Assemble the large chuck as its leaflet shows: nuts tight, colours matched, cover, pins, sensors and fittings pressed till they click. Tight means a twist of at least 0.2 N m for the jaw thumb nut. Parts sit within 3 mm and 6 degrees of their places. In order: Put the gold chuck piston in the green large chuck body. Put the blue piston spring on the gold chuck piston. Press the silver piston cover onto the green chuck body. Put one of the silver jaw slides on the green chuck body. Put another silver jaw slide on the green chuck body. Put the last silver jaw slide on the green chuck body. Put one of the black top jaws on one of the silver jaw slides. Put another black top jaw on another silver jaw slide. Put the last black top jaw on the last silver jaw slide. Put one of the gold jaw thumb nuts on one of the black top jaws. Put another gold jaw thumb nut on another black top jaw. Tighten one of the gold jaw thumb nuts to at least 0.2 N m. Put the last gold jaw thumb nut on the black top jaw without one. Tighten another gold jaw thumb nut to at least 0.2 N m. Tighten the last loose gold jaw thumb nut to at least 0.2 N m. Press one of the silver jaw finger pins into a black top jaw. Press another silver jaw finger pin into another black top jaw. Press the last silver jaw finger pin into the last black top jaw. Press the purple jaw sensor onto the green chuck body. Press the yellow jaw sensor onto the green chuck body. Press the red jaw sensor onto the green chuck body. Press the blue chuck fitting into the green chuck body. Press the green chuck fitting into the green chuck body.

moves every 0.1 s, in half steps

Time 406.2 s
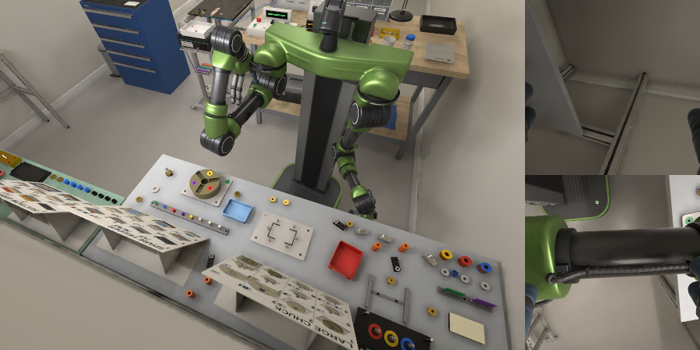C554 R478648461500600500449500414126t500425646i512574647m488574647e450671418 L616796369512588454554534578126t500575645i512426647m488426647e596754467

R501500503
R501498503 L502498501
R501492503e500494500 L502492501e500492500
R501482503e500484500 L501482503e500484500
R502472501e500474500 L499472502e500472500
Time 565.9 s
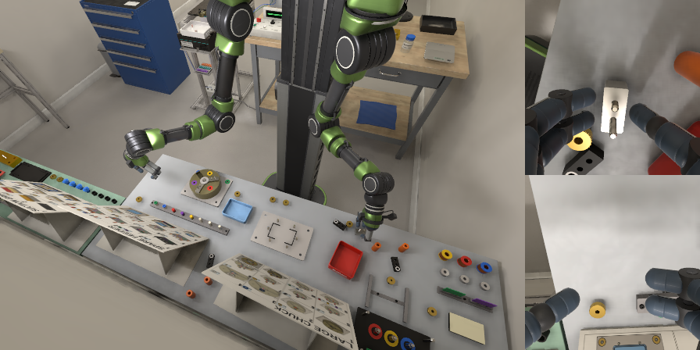C554 R367712410500600501593500464050t500466631i512533632m488533632e448678457 L586730347500600501491501400028t500523645i512478646m488477647e556680444

hold
L502502501
hold
hold
Lm500502500
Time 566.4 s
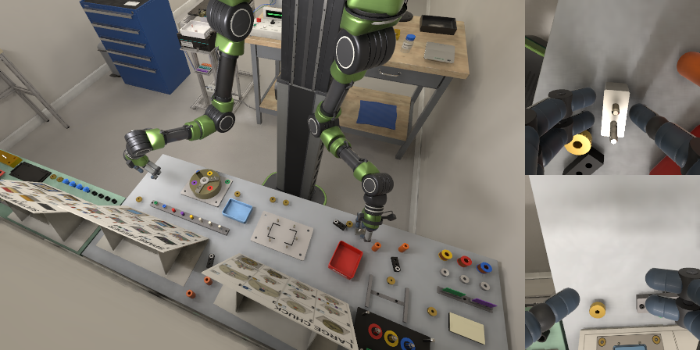C554 R367712410500600501593500464050t500466631i512533632m488533632e448678457 L586731347501600501491501400028t500523645i512478646m488477647e556680444

Lt500496501i500504501m500506500
hold
Lt500496500i500505500m500506499
Lt500494500i500506500m500506500
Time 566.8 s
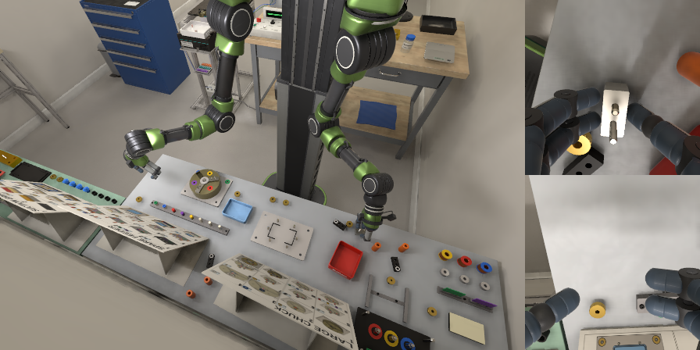C554 R367712410500600501593500464050t500466631i512533632m488533632e448678457 L586731347501600501491501400020t500520646i512482647m488484647e556680444

Lt500499500i500506500m500506500
Li500506500m500501500
Lt500495498i500503498m500503498
Lt500488496i500505497m500507497
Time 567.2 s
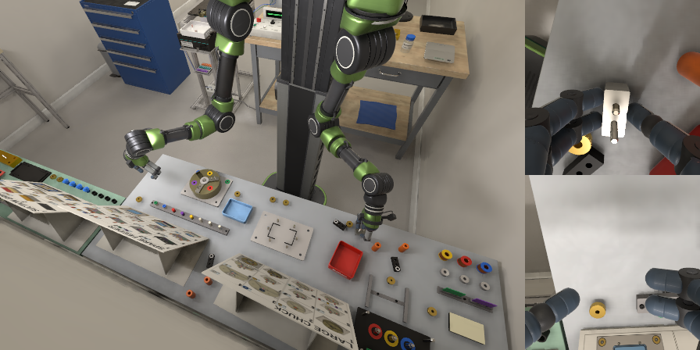C554 R367712410500600501593500464050t500466631i512533632m488533632e448678457 L586731347501600501491501400017t500519646i512485647m488485647e556680444

Lt500483493i500509496m500511496
Lt500483493i500511495m500512495
Lt500485494i500512496
Lm500513495
R497498505500502500500
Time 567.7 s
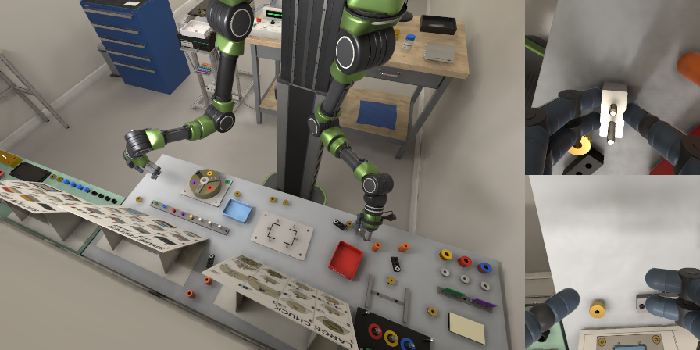C554 R367712410500600501593500464050t500466631i512533632m488533632e448678457 L586731347500600501491501400014t500517645i512485647m488485647e556680444

R485498522500506500500 L502494501
R471498537498512499500 L502488501
R459498549498516499500 L502484501
R454498554499518502500 L501478503
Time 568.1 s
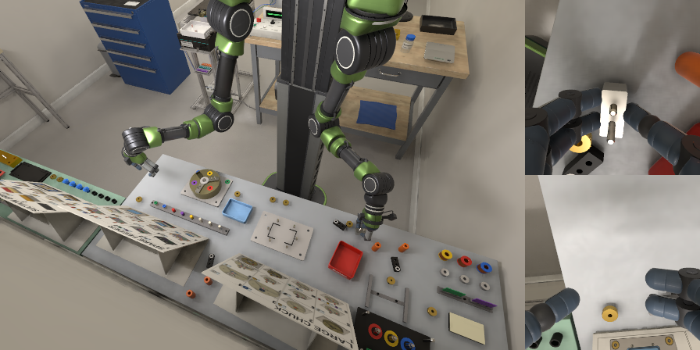C554 R363712415501600500591499459050t500466631i512533632m488533632e446678458 L586730347500600501491501400014t500517645i512485647m488485647e556680444

R452498555499518502500 L501460503
R454498555499518502500 L502438501
R454496555500518500500 L502422501
R454496555500518500500 L500422500501504503500
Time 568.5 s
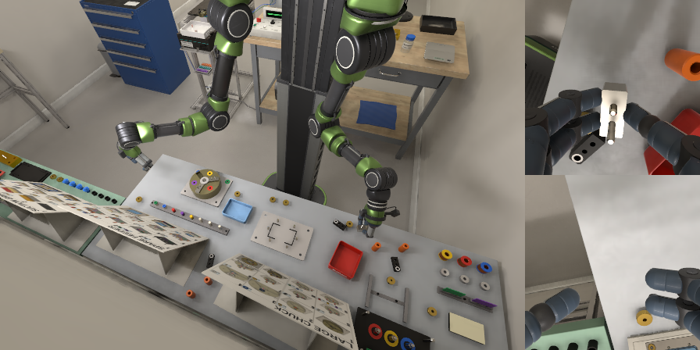C554 R355712424500600499587499450050t500466631i512533632m488533632e442677459 L586722347501600500491500400014t500517645i512485647m488485647e556680443

R454496555500518500500 L492444494501514503500
R457498553500516500500 L486466487499528502500
R471498537499512502500 L480484482499536502500
L478490481499540502500
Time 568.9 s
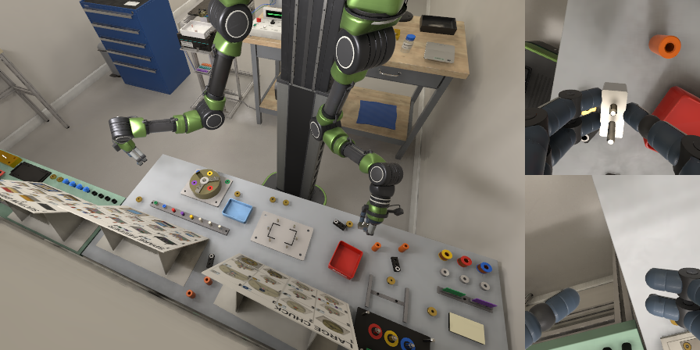C554 R348712432501600499582499442050t500466631i512533632m488533632e437675460 L584715345500600500479500402014t500517645i512485647m488485647e558681440

L478494481499540502500
R502498501502500501500 L478494481500542500500
R502498501 L477494483500542500500
L476492482500542500500
